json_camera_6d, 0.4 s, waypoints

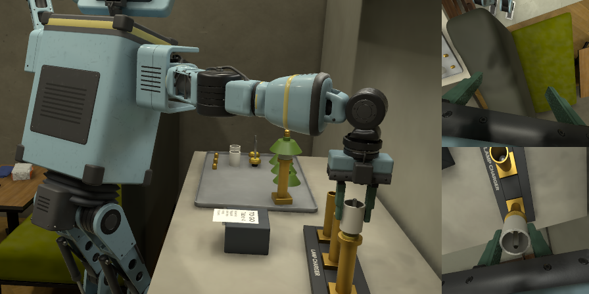R 256 130 867, -4 96 28, 99 7 -10, 42. L -382 -352 1766, -4 96 28, -84 -18 51, 110. Base. Camera 1382, 4 -96 -28
{"right": {"position": [0.256, 0.130, 0.867], "rotation": [0.116, -0.271, 0.956, 0.992, 0.072, -0.100], "gripper": 0.042}, "left": {"position": [-0.382, -0.352, 1.766], "rotation": [-0.539, 0.216, -0.814, -0.842, -0.181, 0.509], "gripper": 0.110}, "base": [0.000, 0.000, 0.000]}

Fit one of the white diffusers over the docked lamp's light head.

{"right": {"position": [0.256, 0.135, 0.869], "rotation": [0.116, -0.271, 0.956, 0.992, 0.072, -0.100], "gripper": 0.038}, "left": {"position": [-0.382, -0.352, 1.766], "rotation": [-0.539, 0.216, -0.814, -0.842, -0.181, 0.509], "gripper": 0.110}, "base": [0.000, 0.000, 0.000]}
